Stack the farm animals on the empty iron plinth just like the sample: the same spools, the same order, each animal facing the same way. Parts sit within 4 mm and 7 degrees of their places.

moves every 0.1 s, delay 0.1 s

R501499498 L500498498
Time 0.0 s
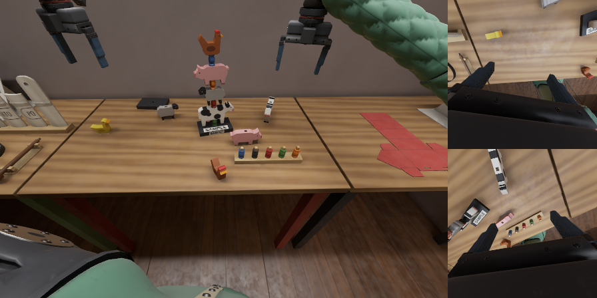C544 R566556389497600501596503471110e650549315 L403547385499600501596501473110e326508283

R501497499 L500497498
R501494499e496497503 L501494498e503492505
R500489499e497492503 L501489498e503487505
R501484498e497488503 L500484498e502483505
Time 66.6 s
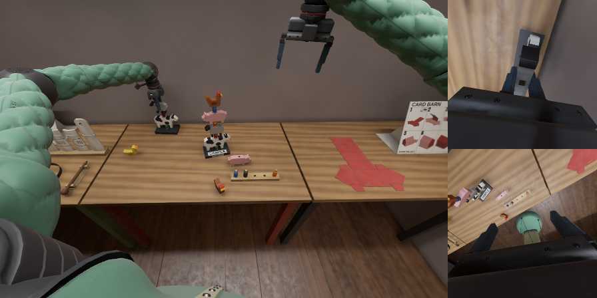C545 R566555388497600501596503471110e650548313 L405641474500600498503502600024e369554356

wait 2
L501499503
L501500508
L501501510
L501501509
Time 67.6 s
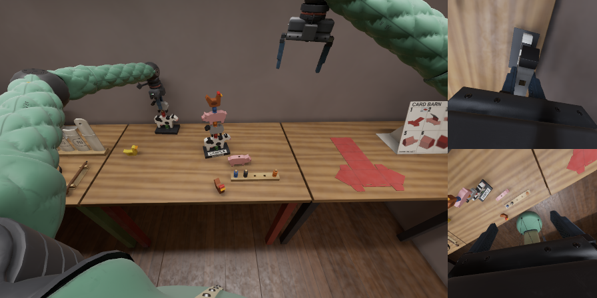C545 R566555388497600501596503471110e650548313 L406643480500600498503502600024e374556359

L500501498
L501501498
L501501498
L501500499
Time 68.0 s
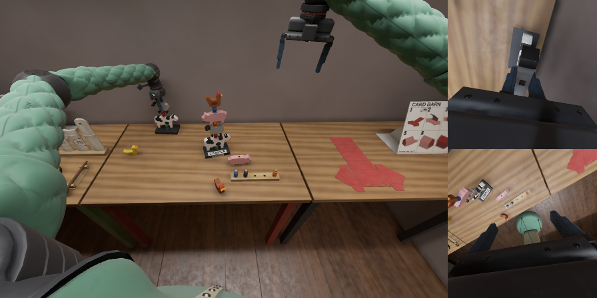C545 R566555388497600501596503471110e650548313 L406644480500600498503502600024e375557359

L500500498
L500501498
L500502498
L501502498
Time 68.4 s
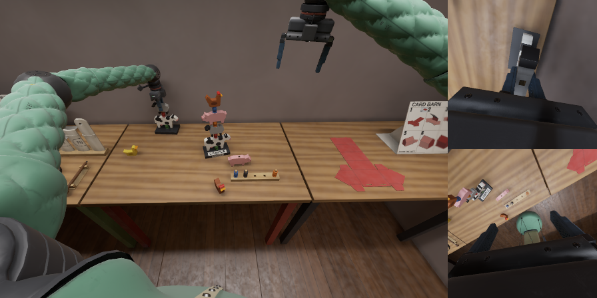C545 R566555388497600501596503471110e650548313 L405646480500600498503502600024e375558360

L501502498
L501502498
L501501498
L501500498
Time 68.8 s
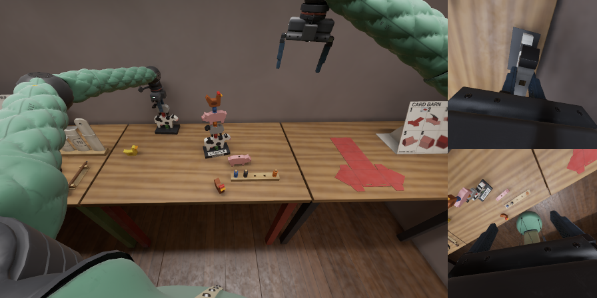C545 R566555388497600501596503471110e650548313 L406648480500600499503502600024e375559360

hold
hold
hold
L500500498500500500516
hold
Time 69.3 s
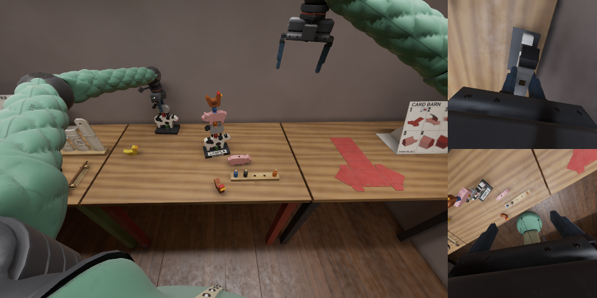C545 R566555388497600501596503471110e650548313 L406648480499600499503501600024e375559360

hold
hold
L501493498
L501485498e514497509
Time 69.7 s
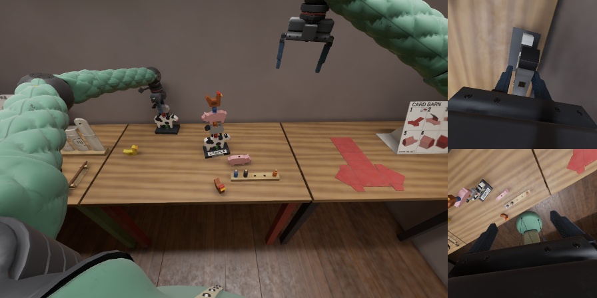C545 R566555388497600501596503471110e650548313 L406649480500600498503502600040e375559360

L501477498e512493507
L501469497
L506469490
L514473480
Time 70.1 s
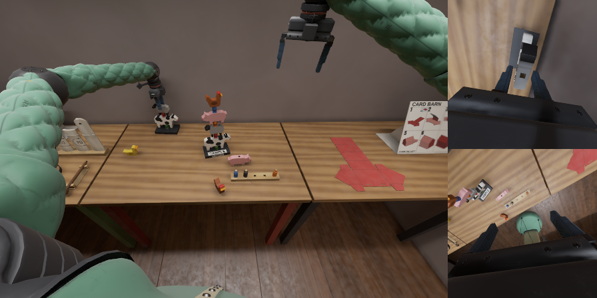C545 R566554388497600501596503471110e650548313 L406640479500600499503501600040e374554359

L523477467500501500500
L529478455500504500500
L534480448499508500500e484491487
L536484446499511500500e488492490
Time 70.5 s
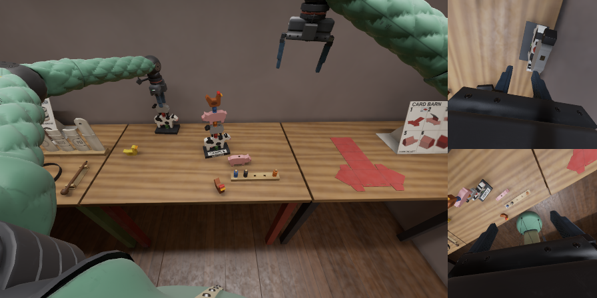C545 R566554388497600501596503471110e650548313 L414631467499600499505501600040e364549352

L537489447499514500500
L537492447499517500500
L537495446499518500500
L538499446499518499500e498499498
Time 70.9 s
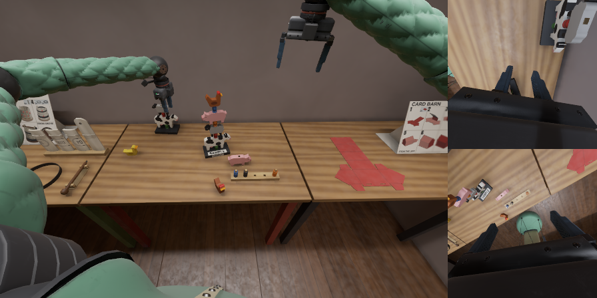C545 R566554388497600501596503471110e650548313 L430625445498600499525501597040e355546345

L539503446499518499500
L540504450499518500500
L541508452499518500500
L542511454499518500500e513504513
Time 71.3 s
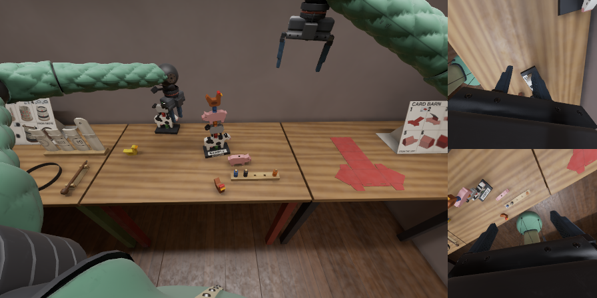C545 R566554388497600501596503471110e650548314 L446626423498600499550502587040e353546342

L544514456499518499500e518504517
L547516459500518499500e523504521
L550519463500518500500e530506526
L553521467500518500500e536508530
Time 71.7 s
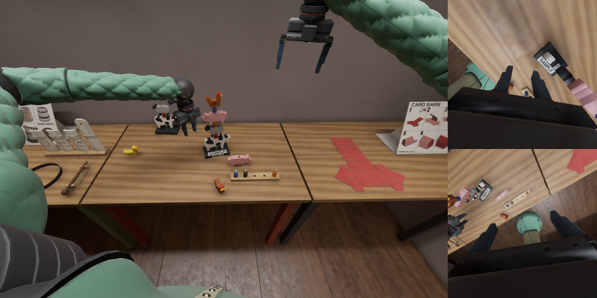C544 R566555388497600501596503471110e650548314 L465634406499600499571501570040e357548347

L554522471499517500500e542511532
L555519475499517499500e545508532
L556518479500517500500e550511532
L558515483500518500500
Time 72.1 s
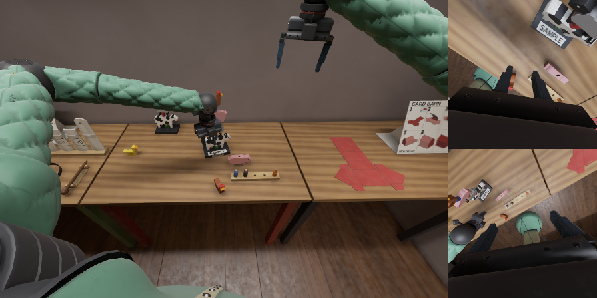C545 R566554388497600501596503471110e649548314 L488643394498600499587502549040e373550359

L560516484500518500500e557513530
L559514486500518499500e559509527
L559515488500517499500e562510524
L561515490500515499500e564515521
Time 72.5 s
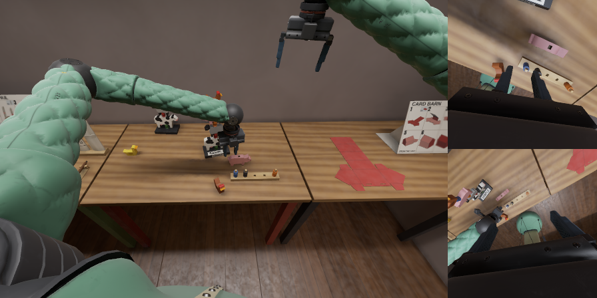C545 R566554388497600501596503471110e649548314 L513650388498600500597502524040e396553371

L562514492501512499500e566516518
L562514492501508500500e565517514
L560515492500504500500e563521510
L557512495500502499500e559518506
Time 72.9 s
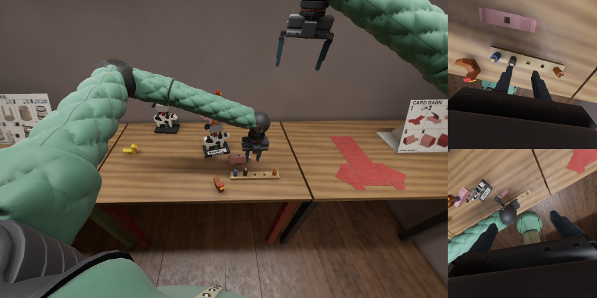C545 R565553388497600501596503471110e648547314 L540657384498600500600502506040e422557379

L550516496e553521503
L543515497e547519501
L530516497e535519499
L517517498e523518498
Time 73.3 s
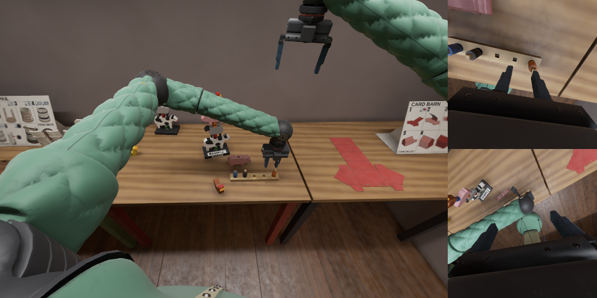C545 R565555388497600501596503471110e648548314 L562665383498600499600502504040e444565380

L507519499e516517498
L502523498
L499522499
L499516500
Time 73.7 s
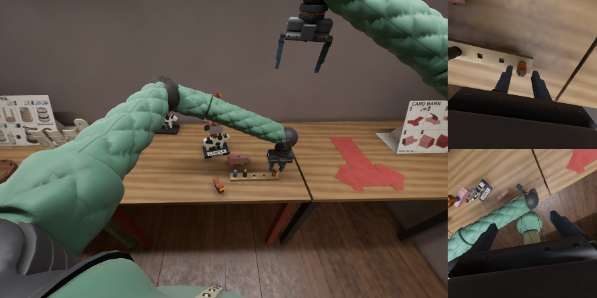C545 R565555388497600501596503471110e648548314 L567674382498600500600502504040e450570380

L500511499
L500507498
L499503499
hold
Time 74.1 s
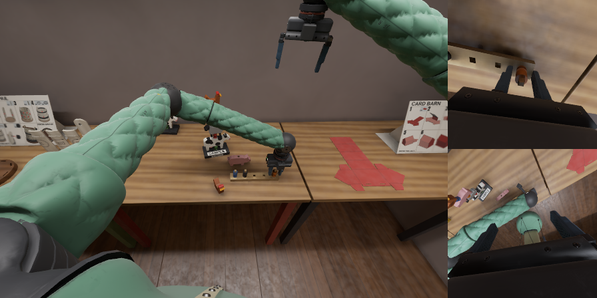C545 R565555388497600501596503471110e648548314 L567680382499600500600501504040e451574379

hold
L499499499
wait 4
L498499499
hold
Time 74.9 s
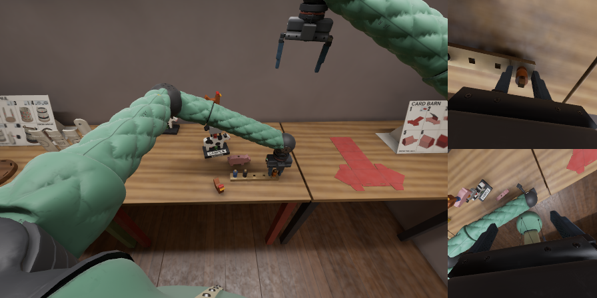C545 R565555388497600501596503471110e648548314 L567680382499600500600501504040e451575379

hold
hold
L499498500501500500460
hold
L500498499500500500500
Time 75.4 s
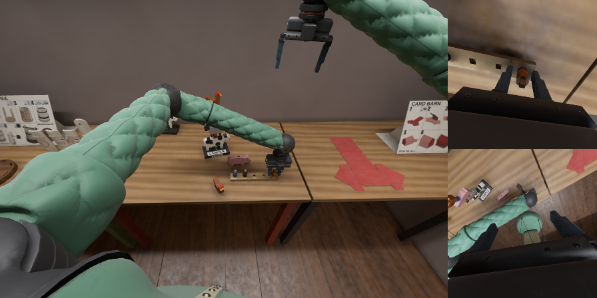C545 R565555388497600501596503471110e648548314 L567681382499600501600501504038e451575379

hold
L499499499
hold
L499497499
L499493499
L499487499
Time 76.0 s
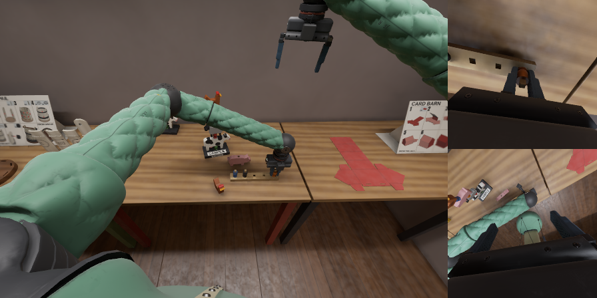C545 R565555388497600501596503471110e648548314 L567680382499600500600501504021e451575379

L499481499e502493501
L499477499e502491501
L499476499e501491501
L499479499
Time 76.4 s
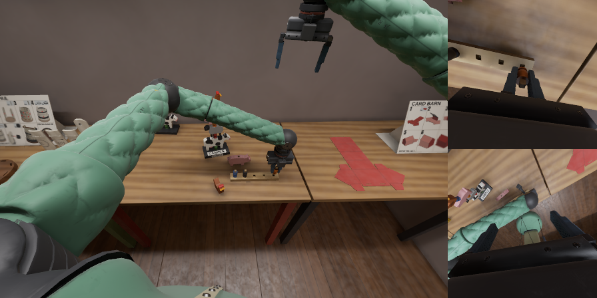C545 R565555388497600501596503471110e648548314 L567674382499600500600501504021e450570380

L499484499
L499489499
hold
hold
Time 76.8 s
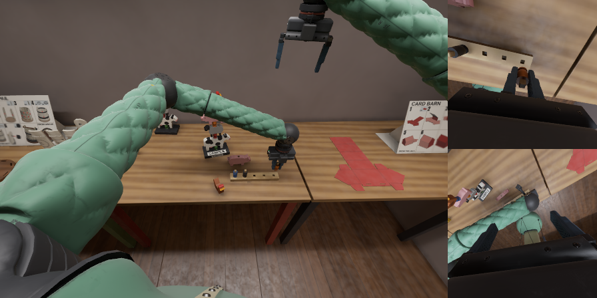C545 R565555388497600501596503471110e648548314 L567667382499600500600501504021e449566380

hold
L494495501
L486490503
L472485506
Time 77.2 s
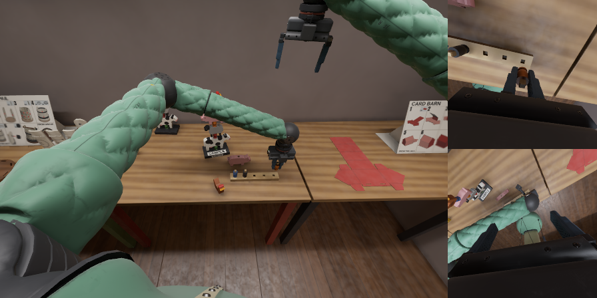C545 R565555388497600501596503471110e648548314 L566666382498600500600502504021e448566380

L458482508e465489500
L446482510e453488497
L439484509e446492494
L437487507e443493491
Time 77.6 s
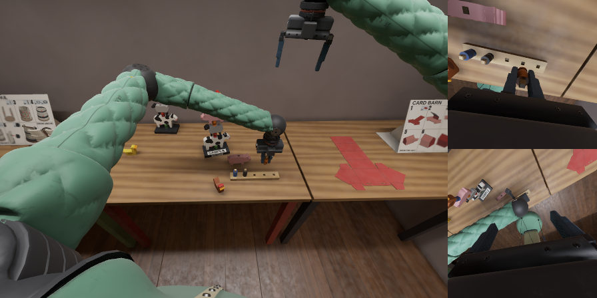C545 R565554388497600501596503471110e648547314 L550659386499600500600501504021e431560380

L436490504499501501500e443496488
L438486505e447492486
L439487504500501501500e446492483
L438486504e445495480
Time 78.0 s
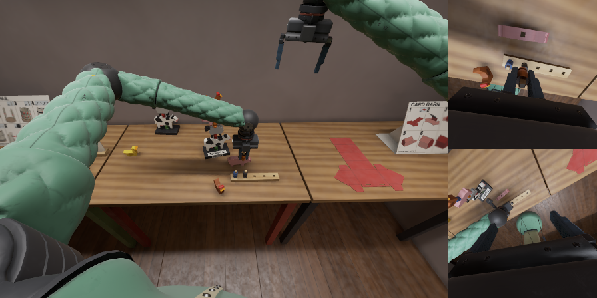C545 R565555388497600501596503471110e649548313 L523655389499600500600501503021e405556374

L438479505500501500500
L439478507e449491474
L441476512500501501500e455489474
L446476517e463493476
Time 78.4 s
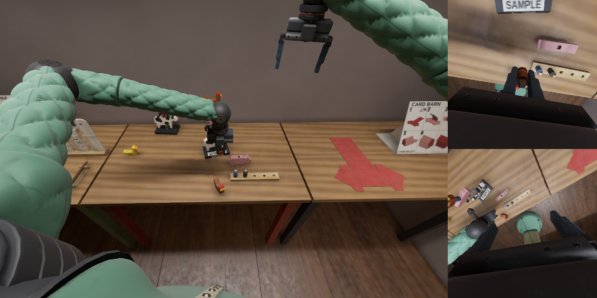C545 R565554388497600501596503471110e649548314 L496647392499600500600501502021e379551363

L448476522e465493476
L450479528e472495479
L451480534500501500500e478497482
L454483537e485500487
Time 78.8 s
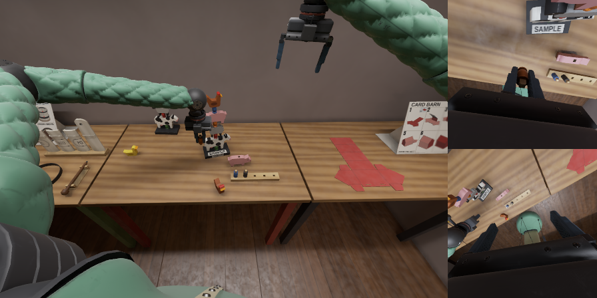C544 R566555388497600501596503471110e649548314 L473638402499600500600501501021e362547351

L456482541500501501500e491498492
L457485543e497499497
L460487543
L461489546501501500500
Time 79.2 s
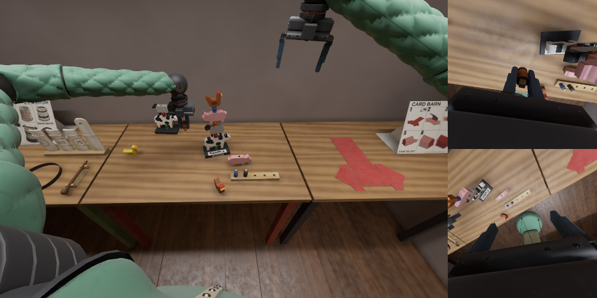C545 R566554388497600501596503471110e650548314 L454631420499600499600501499021e355546344

L461490549e509501509
L462491550e514498513
L464491550501501501500
L464493549
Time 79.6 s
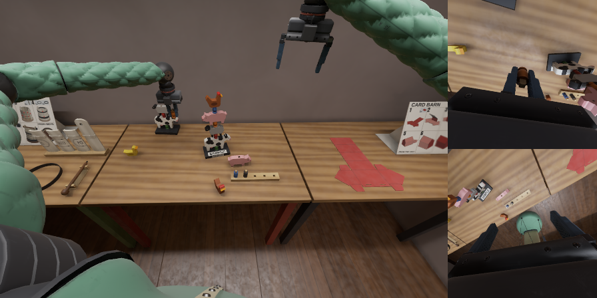C545 R566555388497600501596503471110e650548313 L436628441499600499600501498021e355546344

L464493550
L465497550e529504524
L466499551e535506528
L470500545501501501500e537507528
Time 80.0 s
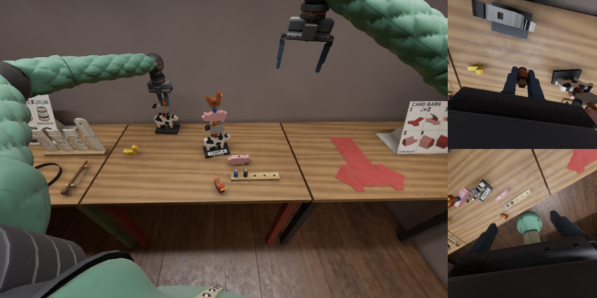C545 R566554388497600501596503471110e650548313 L420626463499600499600501498021e362546350

L476502536
L484501525
L490501515
L495501507
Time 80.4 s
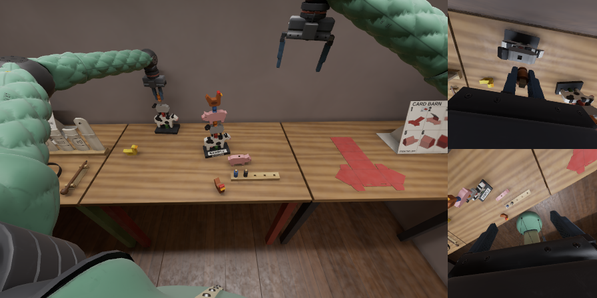C545 R566554388497600501596503471110e650547313 L409627479499600499600501497021e371548357

L497502502
L499501500
hold
hold
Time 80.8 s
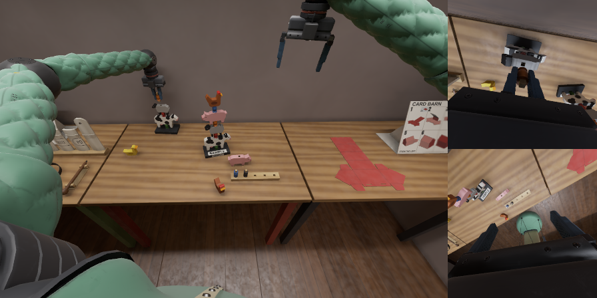C545 R566554388497600501596503471110e650547313 L407628482498600500600502497021e373549358

hold
hold
L501498498
L502498498
L502497498
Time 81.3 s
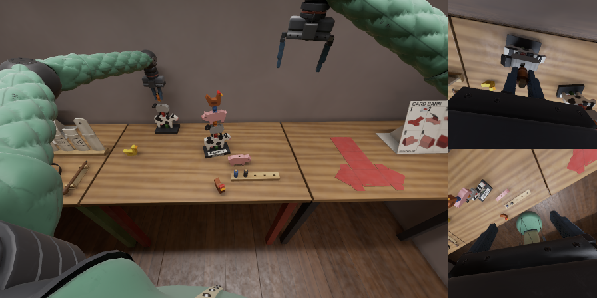C545 R566554388497600501596503471110e650548313 L407628482498600500600502497021e373549358

L502497498
hold
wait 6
L500501498
L500504499
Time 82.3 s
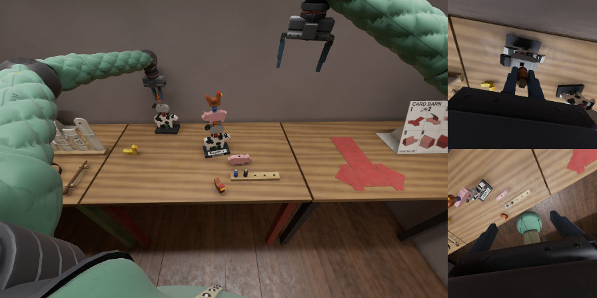C545 R566554388497600501596503471110e650548313 L408628482498600500600502497021e373549358

L500506499
L501505498
L500504498
L500503498
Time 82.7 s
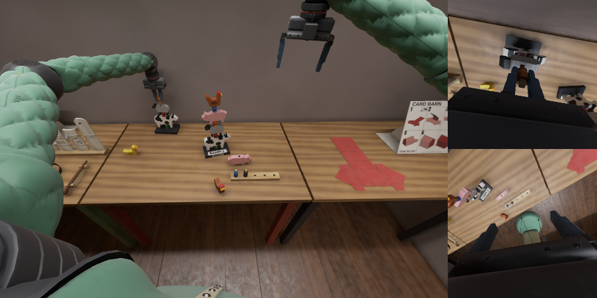C545 R566554388497600501596503471110e650548313 L407631482498600500600502497021e373551359

L500502498
L501501498
L501501498
L500501498
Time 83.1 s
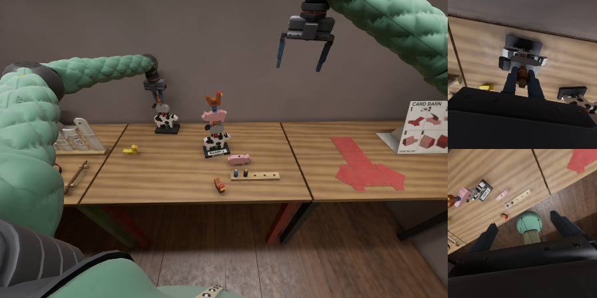C545 R566554388497600501596503471110e650548313 L407633482498600500600502497021e374551359

L500501498
L500501498
L501502498
L501502498
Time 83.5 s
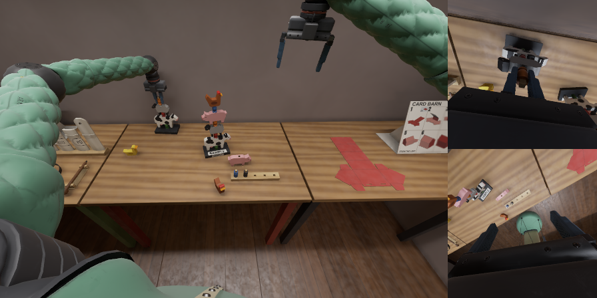C545 R566554388497600501596503471110e650548313 L407635482498600500600502497021e374552359

L502502498
L502501498
L501501498
L500500498
